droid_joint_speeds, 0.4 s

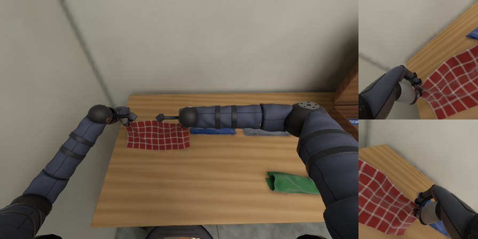R joints 74 21 -100 98 32 -73 90, 560 -18 124, 5 0 -100, 100 0 5, 0, tips 16 40 122, 23 53 124, 6 52 124, -10 43 56, -22 42 51. L joints 22 34 -24 105 24 -73 27, 570 246 123, 5 -1 -100, -100 4 -5, 0, tips 15 -42 123, 23 -54 125, 6 -54 123, -11 -43 56, -22 -42 51. Torso joints 774. Base. Head 0 50. Camera 127 0 682, 64 0 -77, 0 -100 0

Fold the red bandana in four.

[0.14, 0.09, -0.01, 0.25, 0.03, -0.10, 0.01, 1.00, 0.000, 0.000, 0.000, 0.000, 0.000, 0.000, 0.000, 0.000, 0.000, 0.000, 0.000, 0.000, 0.000, 0.000, 0.000, -0.04, 0.06, 0.06, 0.29, -0.04, -0.18, 0.13, 1.00, 0.000, 0.000, 0.000, 0.000, 0.000, 0.000, 0.000, 0.000, 0.000, 0.000, 0.000, 0.000, 0.000, 0.000, 0.000, -0.003, 0.000, 0.000, 0.000, 0.00, 0.00]
